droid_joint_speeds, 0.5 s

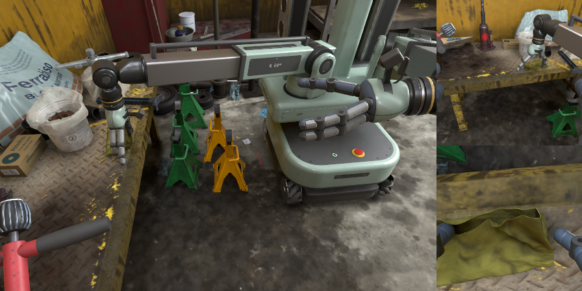R joints 71 98 259 -2 -95 -70, 263 -823 466, -1 -6 -100, 100 -2 0, 117, tips 0 -64 145, 12 89 139, -12 52 147. L joints -29 106 244 76 -81 19, 540 -370 759, -27 -95 -18, -96 28 0, 126, tips 0 75 145, 12 -74 147, -12 -74 147. Torso joints 106. Camera 916 -546 1024, -73 3 -68, 8 100 -4

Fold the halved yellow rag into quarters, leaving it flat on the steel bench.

[0.04, 0.06, -0.004, 0.00, -0.06, -0.04, 0.08, 0.000, 0.000, 0.000, 0.000, 0.000, 0.000, 0.000, 0.003, 0.000, 0.00, 0.00, 0.000, 0.00, 0.00, 0.00, 0.00, 0.000, 0.000, 0.000, 0.000, 0.000, 0.000, 0.000, 0.000, 0.000, 0.000]
